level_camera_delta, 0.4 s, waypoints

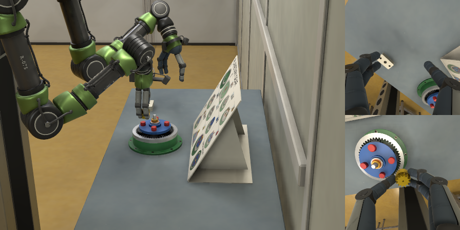R -103 709 1680, -2 100 -3, -14 -4 -99, 21, tips 0 -20 145, 12 19 147, -12 17 146. L -14 709 2047, 0 100 0, 63 0 -78, 90, tips 0 54 146, 12 -53 147, -12 -53 147. Base. Camera 852, -1 39 92, 100 2 0

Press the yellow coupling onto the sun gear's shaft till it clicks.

R520499545500500500485t500512496i500487496m500491497 L500500500500500500501t500499500i500500500m500500500 B500500500
